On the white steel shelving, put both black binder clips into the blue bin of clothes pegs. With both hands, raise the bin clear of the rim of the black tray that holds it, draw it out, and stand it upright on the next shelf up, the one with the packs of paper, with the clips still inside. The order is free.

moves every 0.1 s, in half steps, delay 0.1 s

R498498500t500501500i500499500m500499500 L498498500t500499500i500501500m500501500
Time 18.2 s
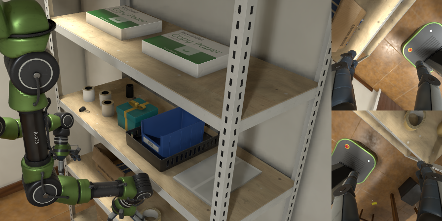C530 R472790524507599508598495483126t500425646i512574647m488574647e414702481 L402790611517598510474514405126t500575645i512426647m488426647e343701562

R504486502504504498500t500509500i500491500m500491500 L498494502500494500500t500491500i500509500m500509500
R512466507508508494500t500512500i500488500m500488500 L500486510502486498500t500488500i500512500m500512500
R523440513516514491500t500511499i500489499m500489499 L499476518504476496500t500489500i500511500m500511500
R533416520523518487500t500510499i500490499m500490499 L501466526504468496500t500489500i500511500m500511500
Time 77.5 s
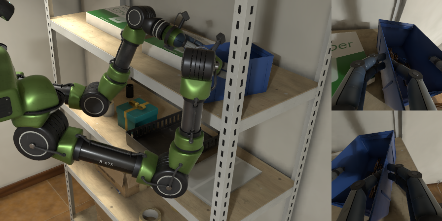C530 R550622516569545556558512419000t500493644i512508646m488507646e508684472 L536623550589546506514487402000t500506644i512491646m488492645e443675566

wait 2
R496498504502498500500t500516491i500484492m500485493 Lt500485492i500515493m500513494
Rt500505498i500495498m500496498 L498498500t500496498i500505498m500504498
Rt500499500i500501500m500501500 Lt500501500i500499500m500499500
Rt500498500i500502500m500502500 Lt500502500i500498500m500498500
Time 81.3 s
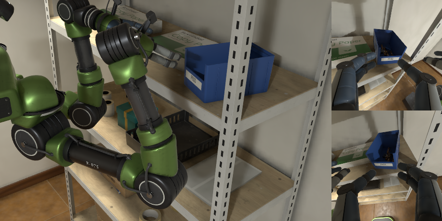C530 R504604497569545557559513420048t500467645i512532646m488532646e501662438 L490604532595531508511491401048t500533645i512468647m488468646e440674544

R494498500
hold
hold
R492498500 L494498502
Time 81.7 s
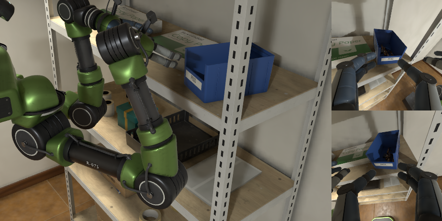C530 R504604497568545557559513420048t500467645i512532646m488532646e501661438 L490604532595531508511491401048t500533645i512468647m488468646e440674544

L494498502
hold
hold
hold
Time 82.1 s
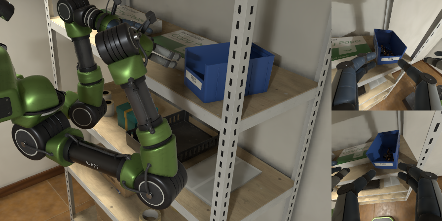C530 R504604497568545557559513420048t500467645i512532646m488532646e500661437 L490604532595531508511491401048t500533645i512468647m488468646e440674544

hold
hold
hold
hold
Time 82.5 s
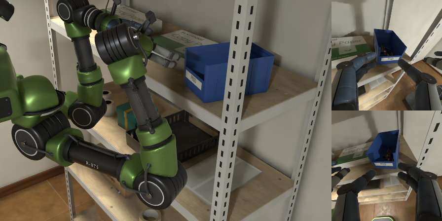C530 R504604497568545557559513420048t500467645i512532646m488532646e500661437 L490604532595531508511491401048t500533645i512468647m488468646e440674544

hold
hold
hold
hold
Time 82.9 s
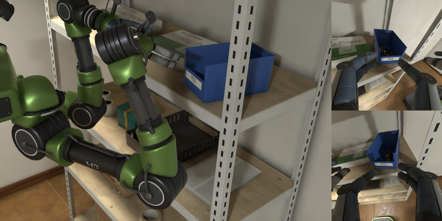C530 R504604497568545557559513420048t500467645i512532646m488532646e500661437 L490604532595531508511491401048t500533645i512468647m488468646e440674544

done
